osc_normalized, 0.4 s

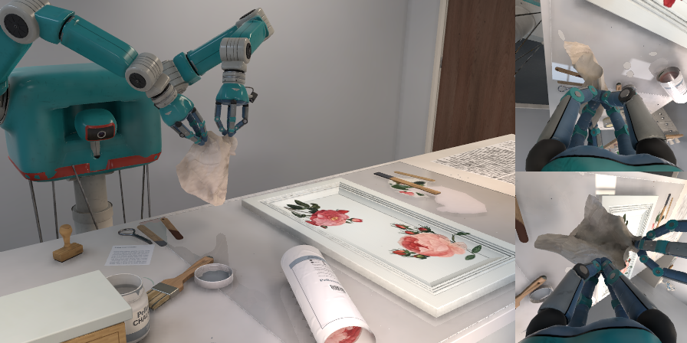R 461 146 240, 11 59 -80, 69 53 50, 0, tips 0 -5 125, 5 0 127, 0 7 126, -7 0 127. L 456 238 240, 21 -22 -95, 46 88 -10, 0, tips 0 2 118, 3 0 118, 0 -8 122, -7 0 121. Camera 1605 -476 566, -78 54 -30, 57 82 1

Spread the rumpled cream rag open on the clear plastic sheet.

[-0.028, 0.040, 0.035, -0.109, -0.006, 0.002, 1.00, 0.000, 0.000, 0.000, 0.000, 0.000, 0.000, 0.000, 0.000, 0.000, 0.000, 0.000, 0.000, -0.020, 0.037, -0.008, 0.004, -0.023, -0.116, 1.00, 0.000, 0.000, 0.000, 0.000, 0.000, 0.000, 0.000, 0.000, 0.000, 0.000, 0.000, 0.000]
